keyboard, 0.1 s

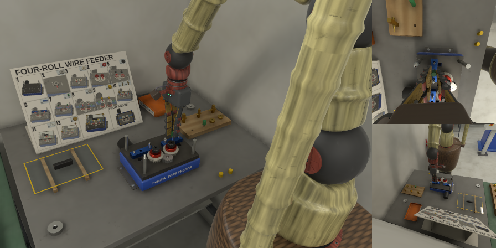R 7 610 836, 0 100 0, 64 0 -77, 12. Base. Camera 726, 5 57 82, 100 -8 0

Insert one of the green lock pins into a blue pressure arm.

> f3 x5
